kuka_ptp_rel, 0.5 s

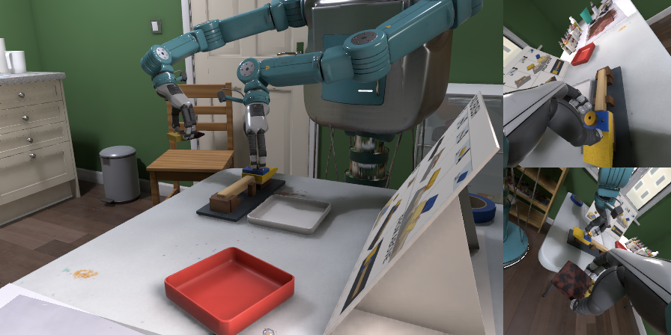R joints 72 58 -78 78 115 -62 -74, 504 -313 852, 0 0 -100, 17 98 0, 51, tips 15 12 124, 22 78 125, 4 78 125. L joints 71 -14 -90 60 33 -105 124, 494 -51 817, 0 0 -100, -64 -77 0, 44, tips 15 -17 124, 21 -77 125, 4 -77 125. Torso joints 291. Base. Camera 1188 586 1098, -70 -65 -30, -68 73 -2

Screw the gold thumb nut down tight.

R: GRIP(35.6)
L: GRIP(25.6)
L: SET_thumb({thumb_x 0.0, thumb_y -7.1, thumb_z 1.1})
L: SET_index({index_x 0.1, index_y 9.0, index_z 0.6})
L: SET_middle({middle_x 0.5, middle_y 7.8, middle_z 0.2})
